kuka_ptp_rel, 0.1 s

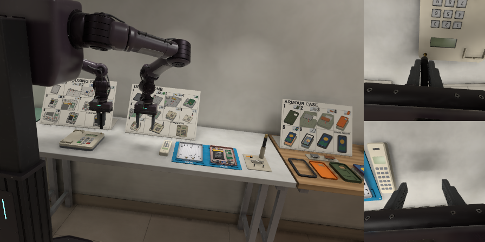R joints 75 55 -103 96 -65 -11 123, 443 -283 896, 0 0 -100, -10 99 0, 66. L joints 68 3 -99 66 -72 -16 156, 456 -32 868, 0 0 -100, -7 100 0, 13. Torso joints 858. Base. Camera -756 -646 1400, 93 13 -34, 18 -98 9

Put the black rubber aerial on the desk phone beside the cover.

L: PTP_REL {A1 0.03, A2 -0.11, A3 0.01, A4 -0.21, A5 0.00, A6 0.07, A7 -0.10}
L: GRIP(9.5)
